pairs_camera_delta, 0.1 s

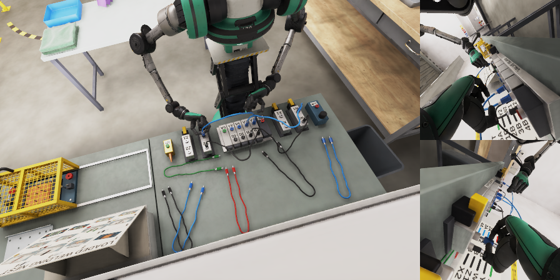R -31 -29 1031, 34 91 -23, 94 -34 6, 2, tips 18 34 107, 18 57 108, 6 45 63, -11 43 56, -22 42 51. L 232 -137 1040, -2 95 -31, 100 -1 -8, 12, tips 17 -28 107, 17 -66 108, 7 -43 74, -10 -40 66, -21 -39 60. Base. Camera 992, -9 -45 -89

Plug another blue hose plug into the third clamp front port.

R: position x=+0 y=+2 z=+4 grip=-2 thumb thumb_x=+1 thumb_y=+7 thumb_z=-3 index index_x=+2 index_y=-9 index_z=-6 middle middle_x=+0 middle_y=+0 middle_z=+0 ring ring_x=+0 ring_y=+0 ring_z=+0 little little_x=+1 little_y=+0 little_z=+1 | L: position x=+0 y=+0 z=+0 grip=+1 thumb thumb_x=+0 thumb_y=+0 thumb_z=+0 index index_x=+0 index_y=-1 index_z=+0 middle middle_x=+0 middle_y=+0 middle_z=+0 ring ring_x=+0 ring_y=+0 ring_z=+0 little little_x=+0 little_y=+0 little_z=+0 | base forward=+0 left=+0 turn_left=+0.0
